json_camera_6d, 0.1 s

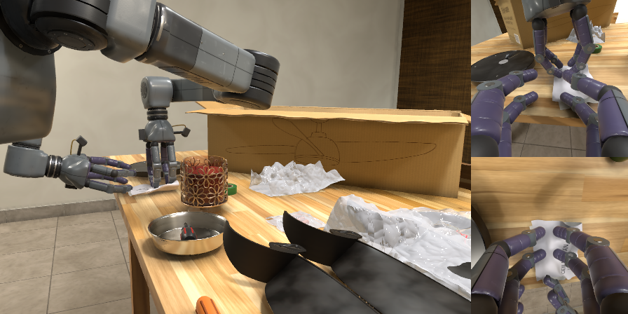R -214 71 1130, 7 100 4, 39 1 -92, 11, tips 22 -15 176, 22 15 177, -22 15 176, -22 -16 176. L -316 58 1118, 84 17 52, 47 26 -84, 40, tips 22 30 176, 22 -29 176, -22 -30 176, -22 29 176. Camera 296, 0 -98 -18
{"right": {"position": [-0.214, 0.071, 1.130], "rotation": [0.919, -0.074, 0.387, 0.388, 0.007, -0.922], "gripper": 0.011, "thumb": [0.022, -0.015, 0.176], "index": [0.022, 0.015, 0.177], "middle": [-0.022, 0.015, 0.176], "ring": [-0.022, -0.016, 0.176]}, "left": {"position": [-0.316, 0.058, 1.118], "rotation": [0.279, -0.950, -0.142, 0.470, 0.264, -0.842], "gripper": 0.040, "thumb": [0.022, 0.030, 0.176], "index": [0.022, -0.029, 0.176], "middle": [-0.022, -0.030, 0.176], "ring": [-0.022, 0.029, 0.176]}}

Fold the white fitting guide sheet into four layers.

{"right": {"position": [-0.213, 0.075, 1.130], "rotation": [0.920, -0.070, 0.386, 0.387, 0.002, -0.922], "gripper": 0.015, "thumb": [0.023, -0.019, 0.178], "index": [0.022, 0.015, 0.176], "middle": [-0.022, 0.015, 0.176], "ring": [-0.022, -0.017, 0.176]}, "left": {"position": [-0.316, 0.058, 1.119], "rotation": [0.280, -0.949, -0.142, 0.470, 0.265, -0.842], "gripper": 0.040, "thumb": [0.022, 0.030, 0.176], "index": [0.022, -0.030, 0.176], "middle": [-0.022, -0.030, 0.176], "ring": [-0.022, 0.032, 0.176]}}
